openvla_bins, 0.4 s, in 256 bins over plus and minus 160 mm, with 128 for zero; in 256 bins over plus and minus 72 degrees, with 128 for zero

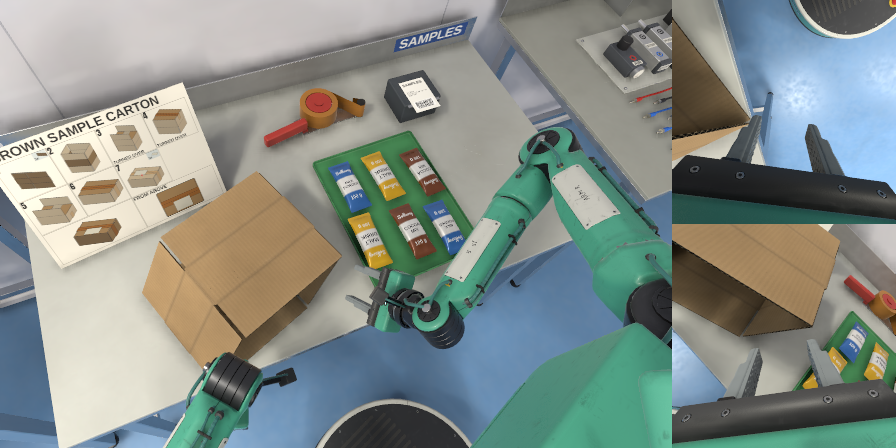R 43 122 938, -62 -21 75, 28 -96 -4, 54. L -193 346 890, -17 49 85, 9 87 -49, 52. Base. Camera 1051, 7 -46 -88

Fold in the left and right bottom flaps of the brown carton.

138 144 137 122 79 171 118 141 124 133 115 119 184 120 128 128 128
